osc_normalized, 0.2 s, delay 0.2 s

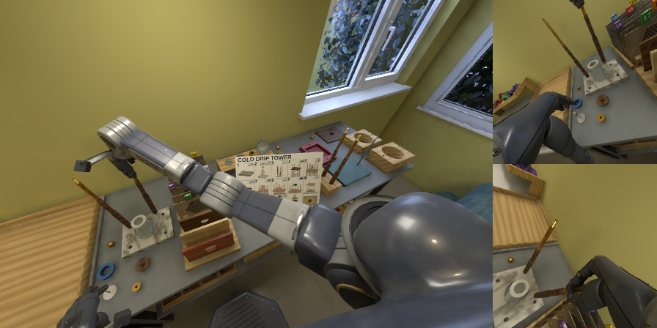R 635 170 331, 0 -3 -100, 83 56 -2, 0, tips 15 36 124, 23 47 125, 6 56 126, -10 43 56, -22 41 51. L 298 297 175, 12 3 -99, -95 -28 -13, 96, tips 15 12 123, 21 -106 124, 4 -106 125, -13 -107 122, -28 -104 102. Base. Head -26 46. Camera 106 -34 783, 63 -30 -72, -44 -90 0

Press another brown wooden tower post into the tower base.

[-0.011, 0.004, -0.002, -0.055, 0.002, -0.001, 1.00, 0.000, 0.000, 0.000, 0.000, 0.000, 0.000, 0.000, 0.000, 0.000, 0.000, 0.000, 0.000, 0.000, 0.000, 0.000, 0.000, 0.000, 0.000, 0.000, 0.000, 0.000, -1.00, 0.000, 0.000, 0.000, 0.000, 0.000, 0.000, 0.000, 0.000, 0.000, 0.000, 0.000, 0.000, 0.000, 0.000, 0.000, 0.000, 0.000, 0.000, 0.000, 0.000]
